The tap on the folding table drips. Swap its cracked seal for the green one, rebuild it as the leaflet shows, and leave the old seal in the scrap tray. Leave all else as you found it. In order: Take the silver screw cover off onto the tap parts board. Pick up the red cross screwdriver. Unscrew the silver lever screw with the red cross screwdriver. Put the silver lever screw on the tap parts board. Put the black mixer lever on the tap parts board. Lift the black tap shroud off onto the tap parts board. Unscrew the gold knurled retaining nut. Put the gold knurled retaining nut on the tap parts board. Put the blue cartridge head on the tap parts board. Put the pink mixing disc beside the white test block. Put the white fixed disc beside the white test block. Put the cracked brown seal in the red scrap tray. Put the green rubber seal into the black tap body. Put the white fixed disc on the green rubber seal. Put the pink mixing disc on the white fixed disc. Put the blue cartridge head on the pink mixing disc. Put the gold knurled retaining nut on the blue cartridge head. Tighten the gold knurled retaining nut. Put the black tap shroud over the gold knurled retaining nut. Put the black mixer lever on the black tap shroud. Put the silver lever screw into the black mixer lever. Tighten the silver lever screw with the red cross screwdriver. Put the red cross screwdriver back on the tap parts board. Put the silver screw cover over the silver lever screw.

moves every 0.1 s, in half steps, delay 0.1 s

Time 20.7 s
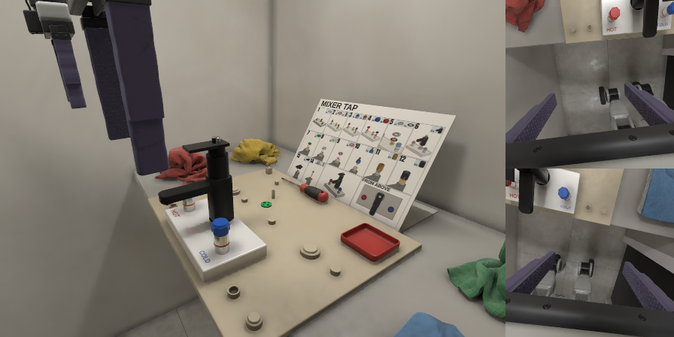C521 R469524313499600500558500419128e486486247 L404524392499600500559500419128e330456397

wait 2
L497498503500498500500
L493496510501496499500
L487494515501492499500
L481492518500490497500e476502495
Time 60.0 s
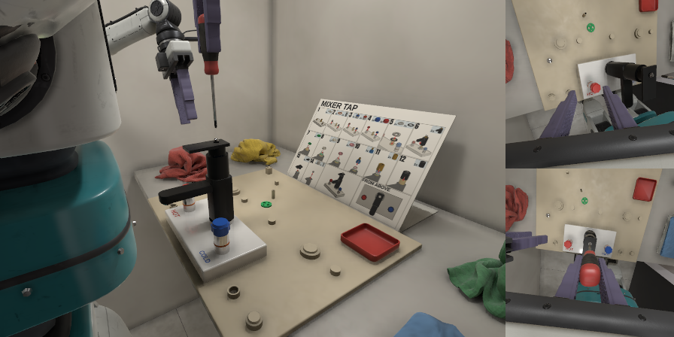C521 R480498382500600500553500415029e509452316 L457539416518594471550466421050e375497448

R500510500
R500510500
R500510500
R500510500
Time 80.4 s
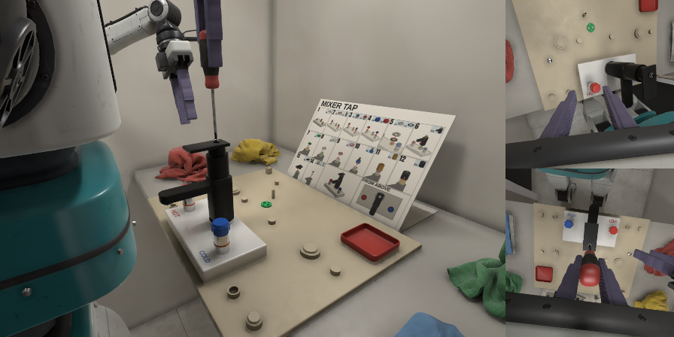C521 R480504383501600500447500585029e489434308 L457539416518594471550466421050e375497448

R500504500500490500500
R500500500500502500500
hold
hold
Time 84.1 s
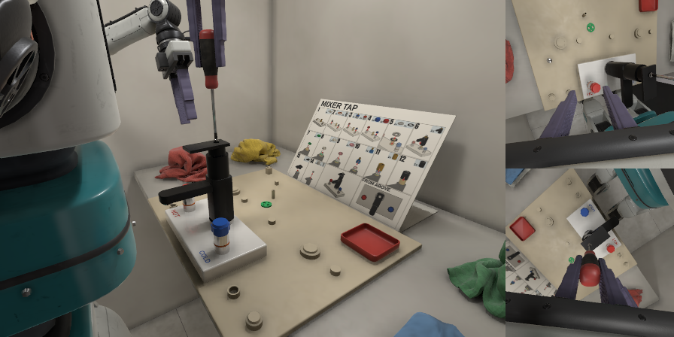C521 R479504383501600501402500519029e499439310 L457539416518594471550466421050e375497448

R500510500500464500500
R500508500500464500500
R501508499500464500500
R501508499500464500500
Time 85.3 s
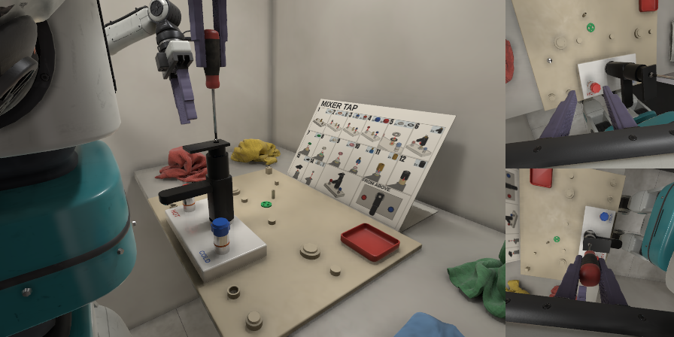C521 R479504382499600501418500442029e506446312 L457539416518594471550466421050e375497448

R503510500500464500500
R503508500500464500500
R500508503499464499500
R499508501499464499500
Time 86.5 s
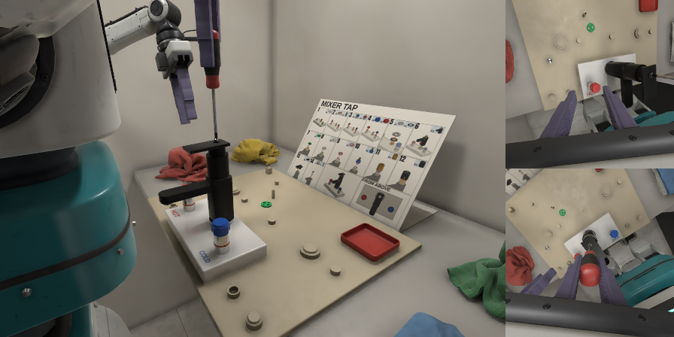C521 R479504382498600500485500401029e510453316 L457539416518594471550466421050e375497448

R503508500500464500500
R503508500500464500500
R501508501500464500500
R500508497501464499500
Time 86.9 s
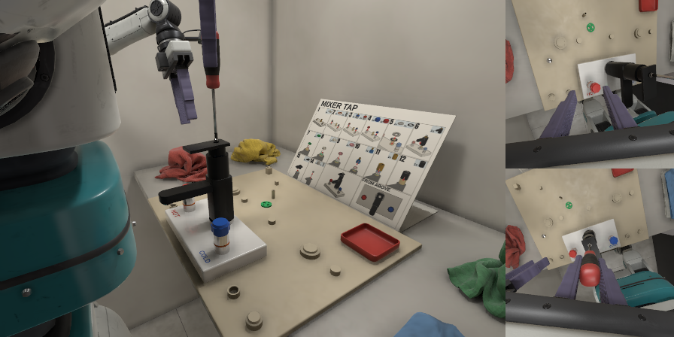C521 R480504382498600500512500401029e512455317 L457539416518594471550466421050e375497448

R500508497501464499500
R500508503499464499500
R500508503499464499500
R503508500500464500500
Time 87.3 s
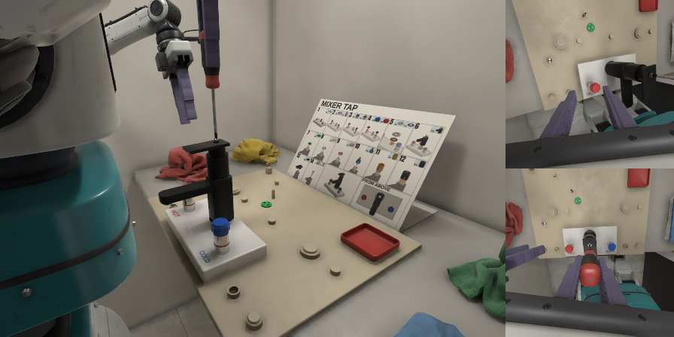C521 R480504382499600500539500408029e512457318 L457539416518594471550466421050e375497448

R503508500500464500500
R503508500500464500500
R501508501500464500500
R503508500500466500500
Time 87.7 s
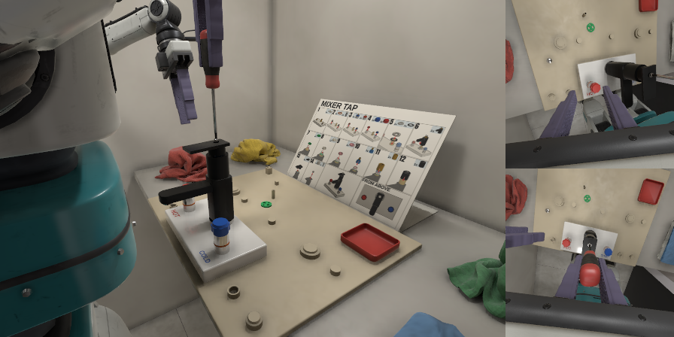C521 R480504382499600499562501422029e513459319 L457539416518594471550466421050e375497448

R500508503499466499500
R500508503499464499500
R501508501500464500500
R501508501500464500500
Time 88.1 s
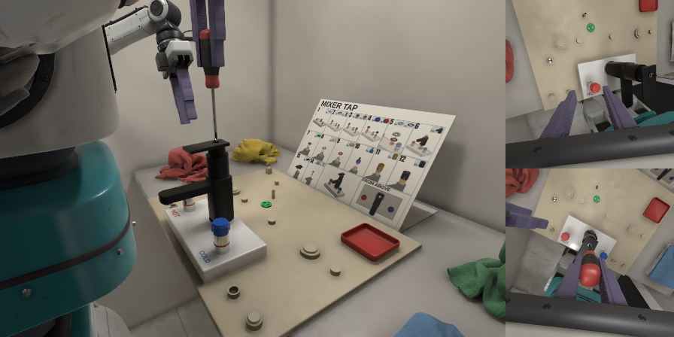C521 R480504382499600499580500441029e513460320 L457539416518594471550466421050e375497448

R501508501500464500500
R501508501500464500500
R501508501500464500500
R501508501500464500500
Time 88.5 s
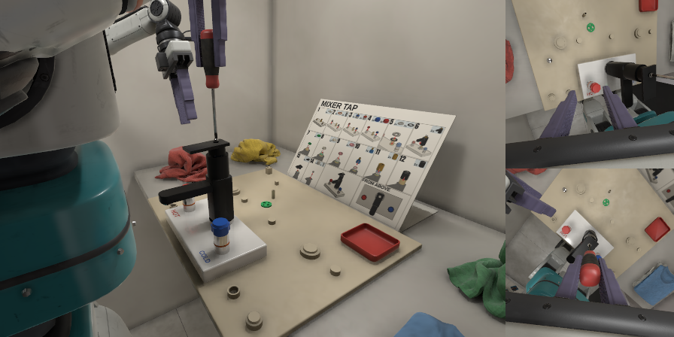C521 R480504382499600499593500464029e514462321 L457539416518594471550466421050e375497448

R501508501500464500500
R501506501500468500500
R500500500
R500498497501500499500
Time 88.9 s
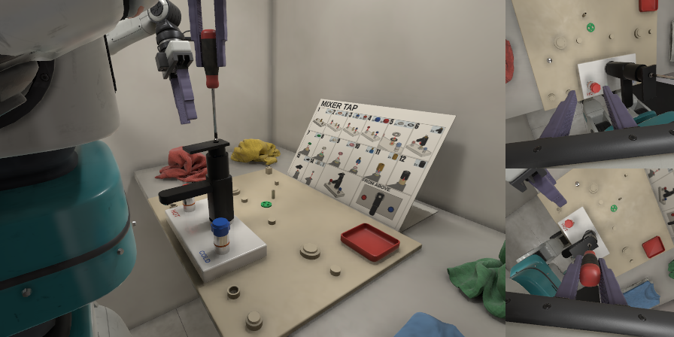C521 R480504382499600498599501490029e514464322 L457539416518594471550466421050e375497448

R499498499501508499500
R500498500500508500500
R501496501
R500496500500502500500
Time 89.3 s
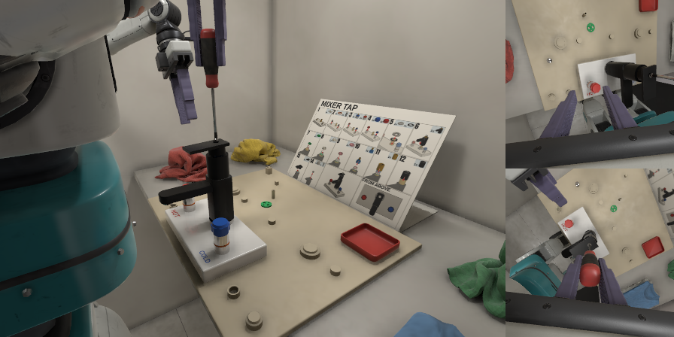C521 R480504382499600499599500487029e514464322 L457539416518594471550466421050e375497448

R500494500
hold
R500498500
hold
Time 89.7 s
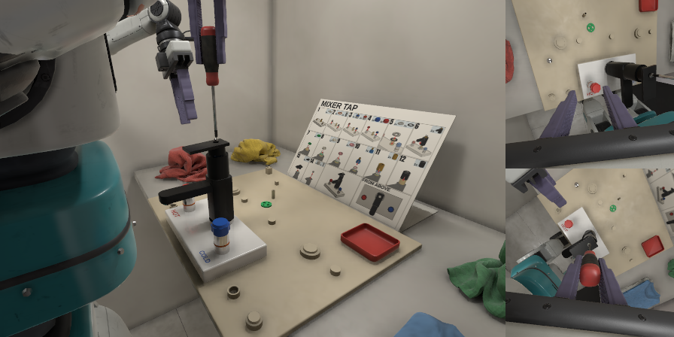C521 R480503382499600499599500486029e514463322 L457539416518594471550466421050e375497448

hold
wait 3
Re497490494
R500500500500520500500e492470486
R501500499500556500500e481444471
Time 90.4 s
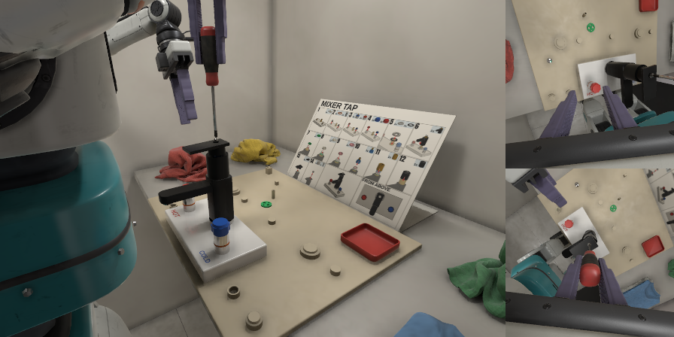C521 R480503382499600498599500484029e514462321 L457539416518594471550466421050e375497448

R500498500500582500500e477440470
R499498501500588500500e481460480
R500498500500588500500e486474486
R501500499500588500500e488480487
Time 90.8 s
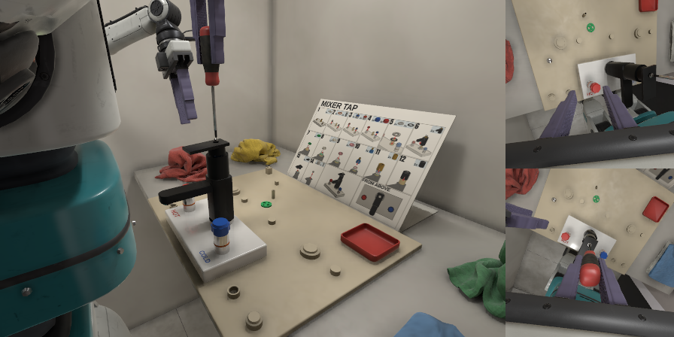C521 R480503382499600499572500431029e509452316 L457539416518594471550466421050e375497448

R500500500500588500500e486480488
R500500500500588500500e485478490
R500498500500588500500
R499498501500588500500
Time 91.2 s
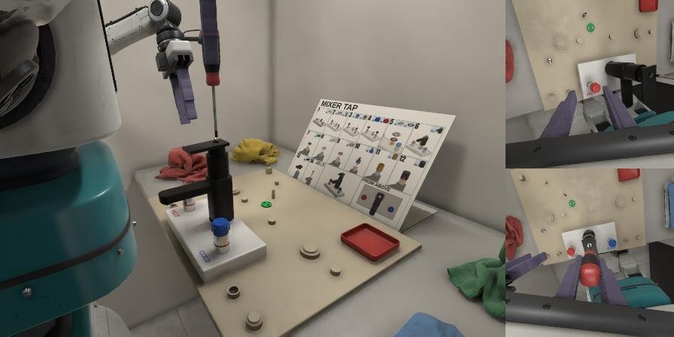C521 R480503382498600500512500401029e506447313 L457539416518594471550466421050e375497448

R500498500500588500500
R499500499501588499500
R499500499501590499500
R499498501500590500500
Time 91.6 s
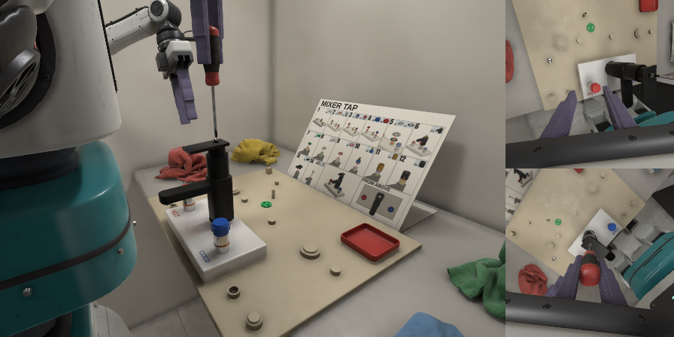C521 R479503382499600501447500415029e503443311 L457539416518594471550466421050e375497448

R499500501500588500500
R500500500500588500500
R500500500500588500500
R500500500500588500500e466478494
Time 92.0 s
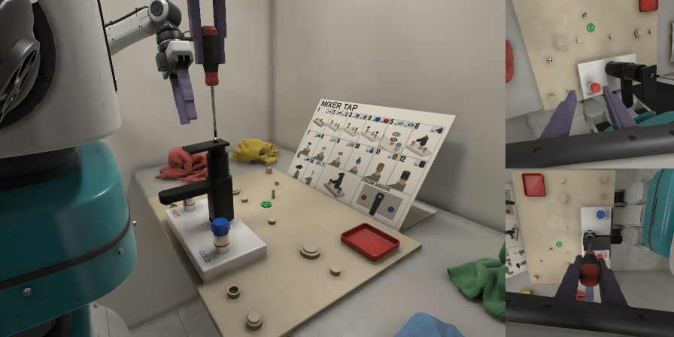C521 R479503382499600501405500468029e498439309 L457539416518594471550466421050e375497448

R500498500500588500500e462478492
R501498501500588500500e463482494
R503500500500588500500e472486497
R500500497501588499500e487494498
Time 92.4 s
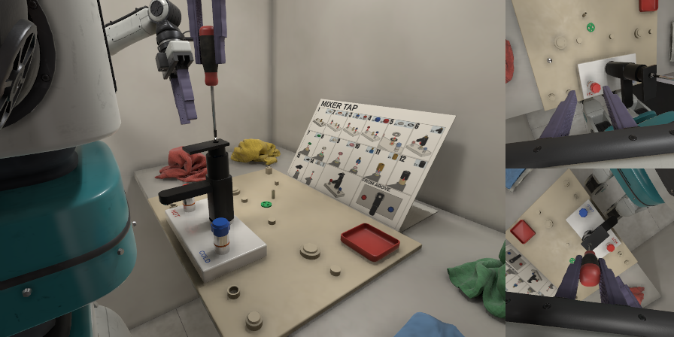C521 R479503383500600501406500535029e490434308 L457539416518594471550466421050e375497448

R500500500499588499500e500500500
R501498501500588500500e497500503
R500498500500590500500e499500501
R500500497500590500500e501502501
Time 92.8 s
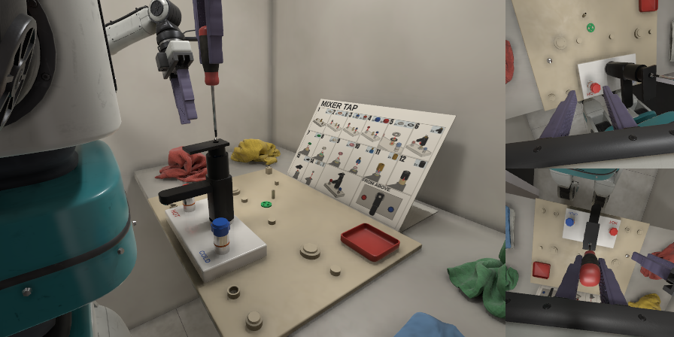C521 R480503383501600501449500586029e488433308 L457539416518594471550466421050e375497448

R500500500500588500500e500500503
R500500500500588500500e500502503
R500498500500568500500e497500503
R500498500500532500500e499500501
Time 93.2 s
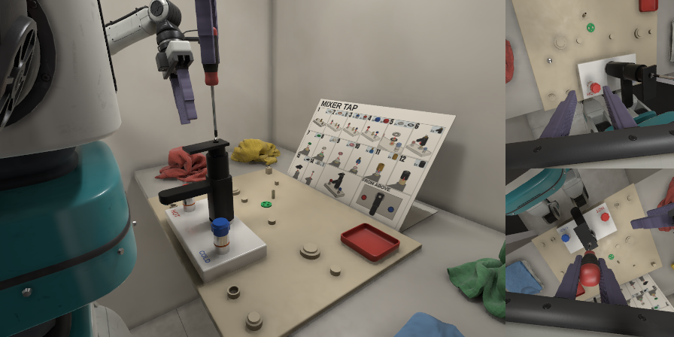C521 R480503383501600500513500599029e488434308 L457539416518594471550466421050e375497448

hold
hold
R500500500500500500500
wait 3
R499500501
R497500500
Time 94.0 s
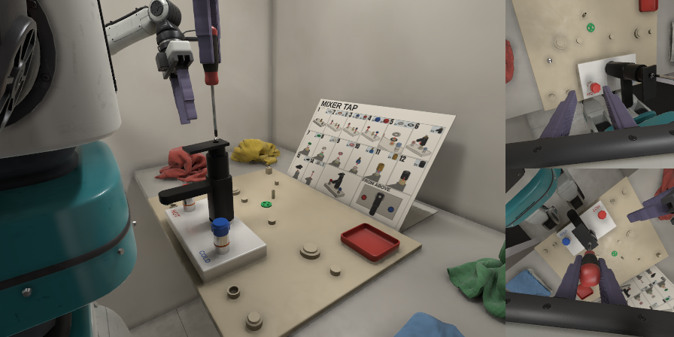C521 R480503383501600500521500598029e488434308 L457539416518594471550466421050e375497448

hold
hold
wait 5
R500500500
R500504500
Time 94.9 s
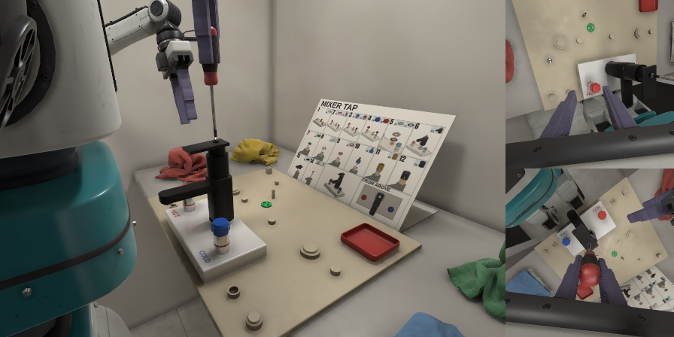C521 R480503383501600500521500598029e488434308 L457539416518594471550466421050e375497448

R500506500
R500506500
R500504500
R500504500
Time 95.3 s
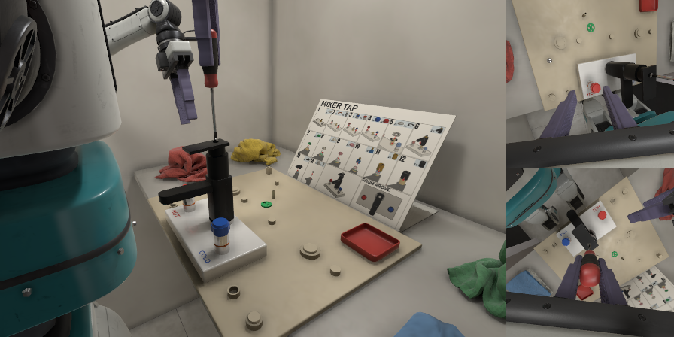C521 R480504383502600500521500598029e488434308 L457539416518594471550466421050e375497448

R500506500
R500506500
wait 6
R500508500
hold
R500508500500488500500
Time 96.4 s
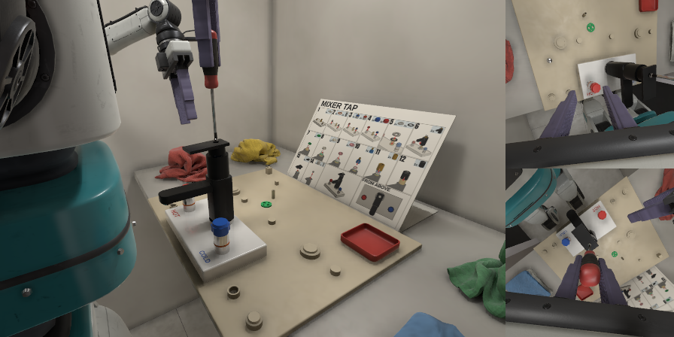C521 R480504383502600500521500598029e488434308 L457539416518594471550466421050e375497448

R501510501499464501500
R501510501499448501500
R500508500500444500500
R500508500500442500500
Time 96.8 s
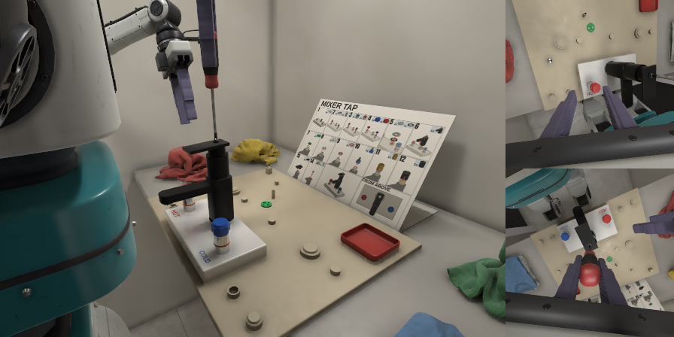C521 R480504383501600500493500600029e491435309 L457539416518594471550466421050e375497448

R500508500500442500500
R500510500500442500500
R500508500500442500500
R499508499500442500500
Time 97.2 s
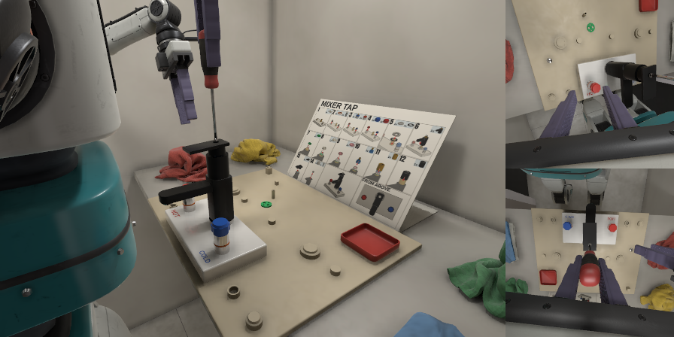C521 R479504383501600501451500587029e496438309 L457539416518594471550466421050e375497448

R501508501499442501500
R501508501499442501500
R500508500500442500500
R500508500500442500500
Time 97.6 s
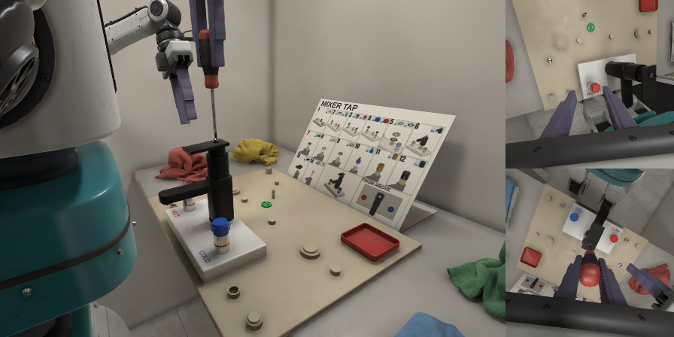C521 R479504383501600501419500559029e501441310 L457539416518594471550466421050e375497448

R500508500500442500500
R500510500500444500500
R500508500500444500500
R501508501499442501500
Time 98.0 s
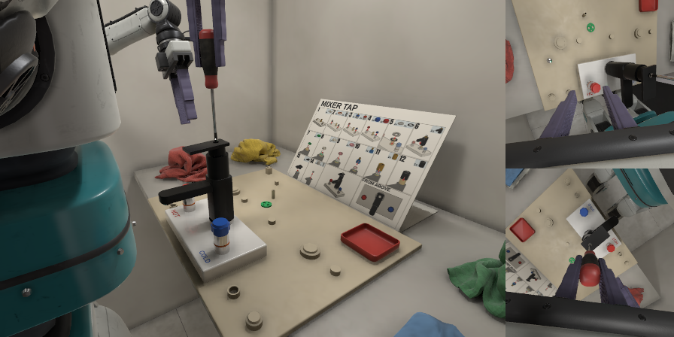C521 R479504383501600502402500519029e504444311 L457539416518594471550466421050e375497448

R501508501499442501500
R500508500500442500500
R500508500500442500500
R501508499500442500500
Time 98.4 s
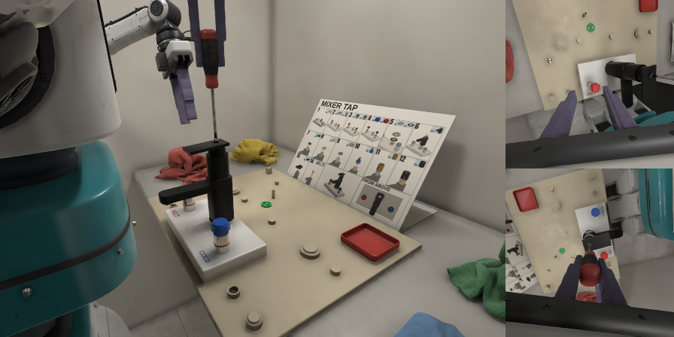C521 R479504383500600501403500476029e507448313 L457539416518594471550466421050e375497448

R501508499500442500500
R501508499500442500500
R501508499500442500500
R500508503497442500500
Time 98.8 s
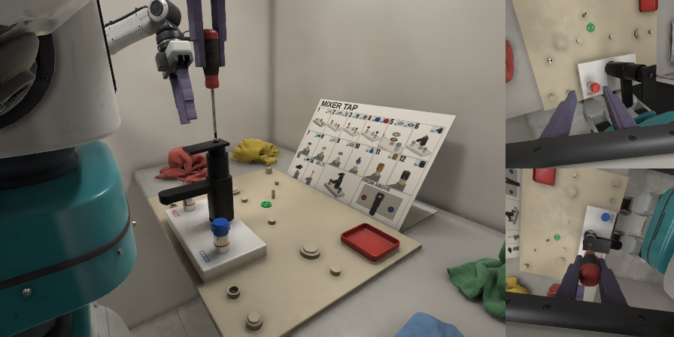C521 R479504382499600502422500437029e510451314 L457539416518594471550466421050e375497448

R500508503497444500500
R501508499500444500500
R500508500500442500500 L500500500
R501508499500442500500
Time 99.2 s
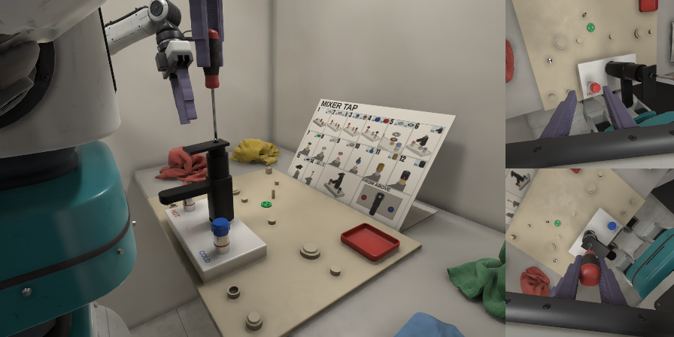C521 R479504382499600501455500410029e512455316 L457539416518594471550466421050e375497448

R501508499500442500500
R501508499500442500500
R499508501499442499500
R499508501499442499500
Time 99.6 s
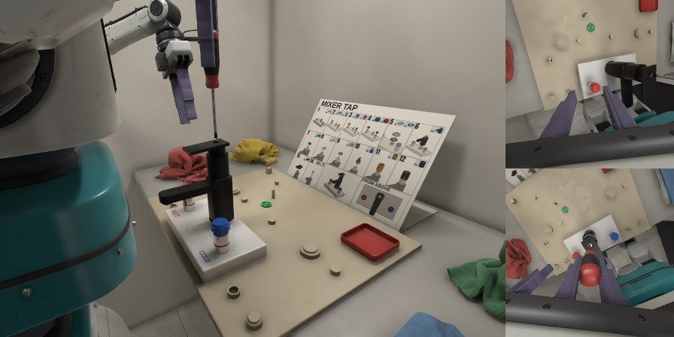C521 R479504382498600501498501400029e513458318 L457539416518594471550466421050e375497448

R504508502499442501500
R503508500499442501500
R500508500500444500500
R499508501499442499500
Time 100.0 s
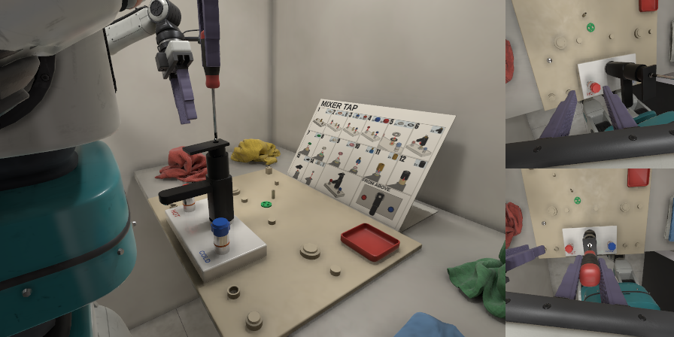C521 R480504382498600500540500408029e514461320 L457539416518594471550466421050e375497448

R499508501499442499500
R500508500500442500500
R500508500500442500500
R500508500500442500500
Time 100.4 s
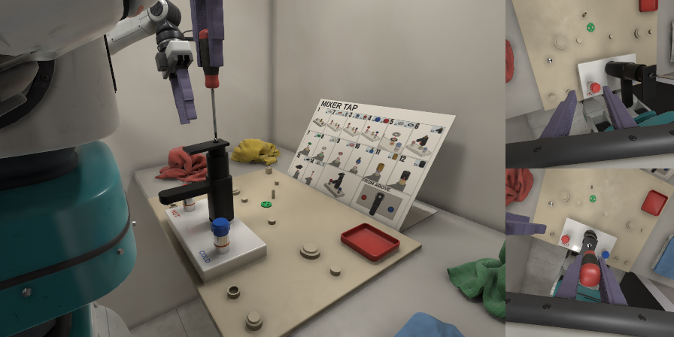C521 R480504382499600499575500434029e514463321 L457539416518594471550466421050e375497448

R500508500500442500500
R503508503499444501500
R503508503499444501500
R500502500500458500500
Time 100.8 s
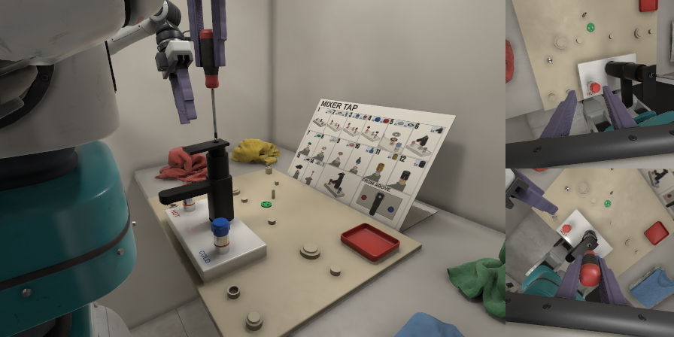C521 R480504382499600498596500471029e514466323 L457539416518594471550466421050e375497448

R499498499
R500496500500502500500
R500496500500508500500
R500498500500508500500
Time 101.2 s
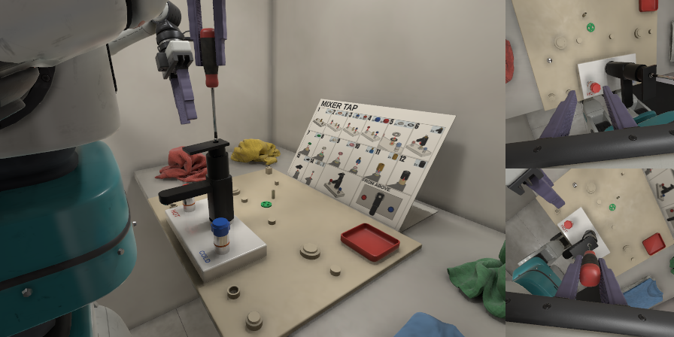C521 R480504382499600499598500481029e514467323 L457539416518594471550466421050e375497448

R500498500
R501496499
R501494499
hold
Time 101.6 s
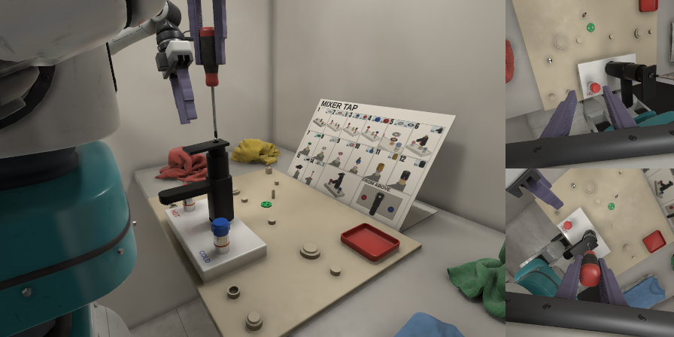C521 R480503382499600499598500479029e514466323 L457539416518594471550466421050e375497448

R499498501
hold
hold
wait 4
Re499490496
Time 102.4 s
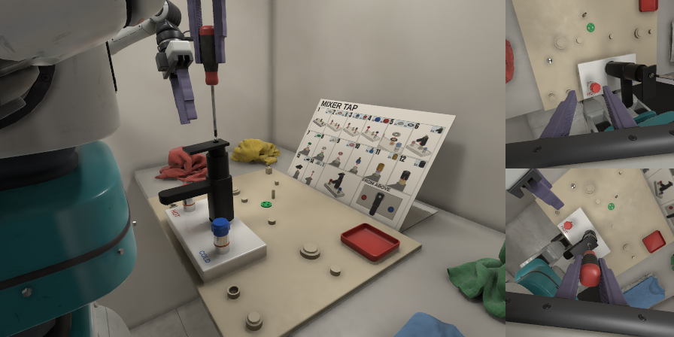C521 R480503382499600499598500479029e514466323 L457539416518594471550466421050e375497448

R500500500500520500500e496470484
R500500500500556500500e488444470
R500498500500582500500e482442467
R500498500500588500500e485460476
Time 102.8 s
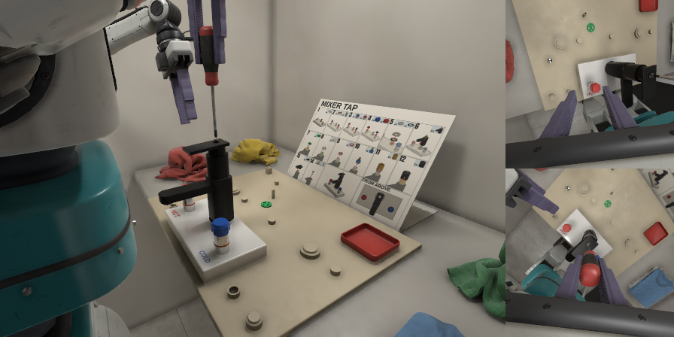C521 R480503382499600498592500460029e513459320 L457539416518594471550466421050e375497448

R499498501500588500500
R501500501500588500500
R500500500500588500500
R501500499501588501500
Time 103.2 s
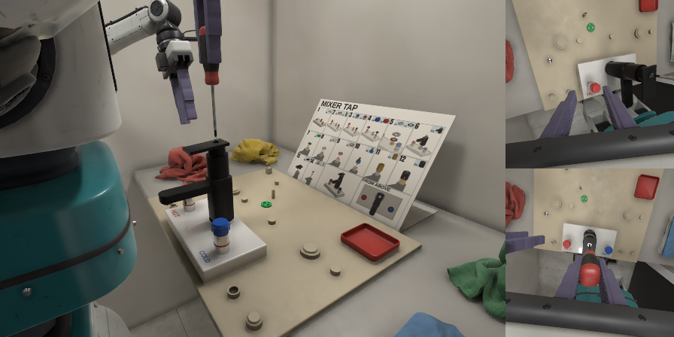C521 R480503382499600499546499411029e510452316 L457539416518594471550466421050e375497448

R499500499501588499500e486476486
R500500500500588500500e482474487
R499498501500588500500e482476490
R500498503500590500500e482478490
